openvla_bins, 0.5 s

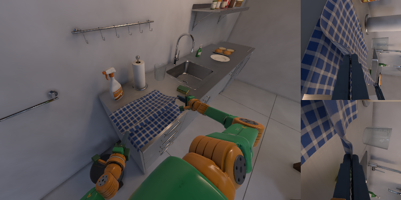R 205 -20 719, -30 -30 90, -12 -93 -35, 2. L -122 180 523, 5 -38 92, 3 -92 -38, 2. Head -42 45. Camera 1504, 0 -71 -71

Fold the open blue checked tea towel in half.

143 151 128 126 126 124 8 143 151 129 122 132 132 9 128 128
